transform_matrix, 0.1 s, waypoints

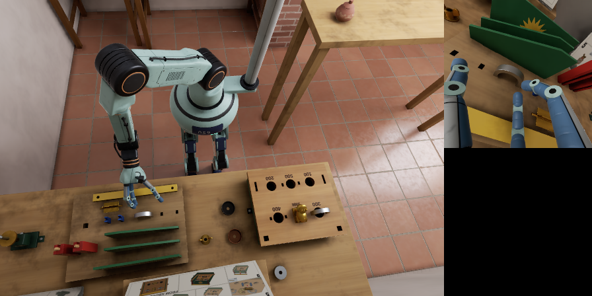R 402 -315 888, 83 1 -56, 1 -100 1, 67, tips 0 -95 141, 13 8 146, -13 7 147. Base. Camera 655 -81 1870, -42 12 -90, 13 99 7
matrix: 0.564 0.014 0.826 0.402 0.017 -1.000 0.006 -0.315 0.826 0.011 -0.564 0.888; gripper: 0.067; thumb: 0.000 -0.095 0.141; index: 0.013 0.008 0.146; middle: -0.013 0.007 0.147
base: 0.000 0.000 0.000

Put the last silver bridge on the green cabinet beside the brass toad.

matrix: 0.582 -0.004 0.813 0.419 0.022 -1.000 -0.020 -0.338 0.813 0.029 -0.581 0.868; gripper: 0.066; middle: -0.014 0.006 0.146
base: 0.000 0.000 0.001
